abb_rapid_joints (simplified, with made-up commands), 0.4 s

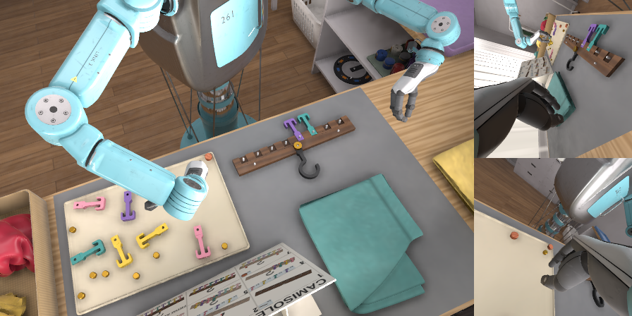R joints 70 78 -88 95 119 -80 -118, 318 -396 88, 0 3 -100, -57 82 2, 11, tips 15 28 124, 15 65 126, 7 43 74. L joints 65 15 -38 50 86 -74 -106, 634 97 147, 44 -25 -86, 34 94 -10, 10, tips 15 -34 124, 21 -59 125, 4 -59 125. Torso joints 320. Base. Camera 651 -587 880, -34 35 -87, 77 63 -5
T_ROB_R: MoveAbsJ [69.6,78.2,-88.5,94.8,119.2,-80.2,-118.2], v10, fine, tool0;
T_ROB_R: g_MoveTo 11.2;
T_ROB_R: Set_thumb [15.3,27.9,124.5];
T_ROB_R: Set_index [15.2,65.2,125.7];
T_ROB_R: Set_middle [6.7,43.2,74.0];
T_ROB_L: MoveAbsJ [64.7,15.0,-37.8,49.5,85.5,-73.6,-106.5], v10, fine, tool0;
T_ROB_L: g_MoveTo 10.0;
T_ROB_L: Set_thumb [14.9,-34.2,124.5];
T_ROB_L: Set_index [21.1,-59.1,125.1];
T_ROB_L: Set_middle [4.0,-59.3,125.3];
Set_torso [320.2];
Set_base [0.0,0.0,0.0];

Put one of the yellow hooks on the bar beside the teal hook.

T_ROB_R: MoveAbsJ [68.4,78.8,-87.7,84.5,114.1,-90.6,-137.1], v200, fine, tool0;
T_ROB_R: g_MoveTo 10.6;
T_ROB_R: Set_thumb [15.2,28.1,124.5];
T_ROB_R: Set_index [15.1,65.0,125.7];
T_ROB_R: Set_middle [6.7,43.2,74.2];
T_ROB_L: g_MoveTo 10.5;
T_ROB_L: Set_thumb [14.7,-34.1,124.2];
T_ROB_L: Set_index [21.2,-59.3,125.2];
T_ROB_L: Set_middle [4.0,-59.1,125.0];
